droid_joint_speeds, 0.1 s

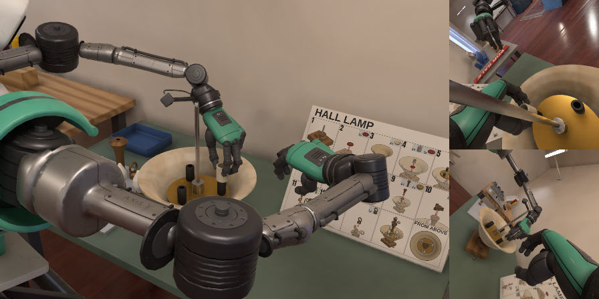R joints 83 83 -82 85 160 -69 -109, 491 -340 993, 34 47 -81, 0 87 50, 28, tips 15 25 124, 24 68 125, 6 69 125, -10 40 66, -21 39 60. L joints 101 9 -104 66 129 -52 -53, 526 -116 915, 1 -2 -100, 9 100 -1, 23, tips 15 -27 124, 23 -64 125, 6 -66 125, -10 -43 56, -22 -42 51. Torso joints 239. Base. Camera -200 -813 1504, 64 61 -47, 69 -72 1

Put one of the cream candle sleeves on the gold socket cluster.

[0.00, 0.00, 0.00, -0.01, 0.00, -0.01, 0.00, 0.70, 0.000, 0.000, 0.000, 0.000, 0.000, 0.000, 0.000, 0.000, 0.000, 0.000, 0.000, 0.000, 0.000, 0.000, 0.000, -0.05, -0.03, 0.00, -0.05, -0.02, 0.01, -0.02, 0.92, 0.000, 0.000, 0.000, 0.000, 0.000, 0.000, 0.000, 0.000, 0.000, 0.000, 0.000, 0.000, 0.000, 0.000, 0.000, 0.000, 0.000, 0.000, 0.00]
